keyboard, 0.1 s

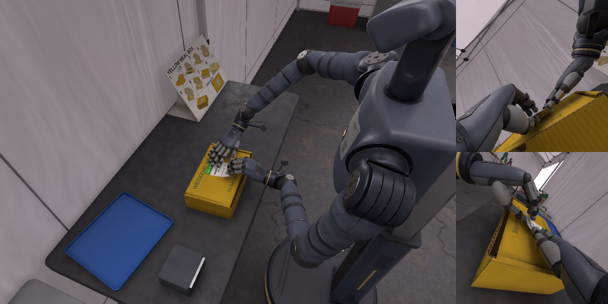R -22 957 837, -17 96 -23, -57 -29 -77, 30, tips 56 104 74, 27 143 97, 5 154 101, -18 145 97, -40 123 85. L -6 891 737, -82 49 29, 46 87 -16, 5, tips 15 -37 125, 21 -57 125, 3 -57 126, -12 -52 121, -28 -54 109. Base. Camera 1759, -2 73 68, 100 3 0

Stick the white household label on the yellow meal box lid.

R> x4 ring 1 -1 2 L> z9 thumb 0 2 0 ring 0 -2 1
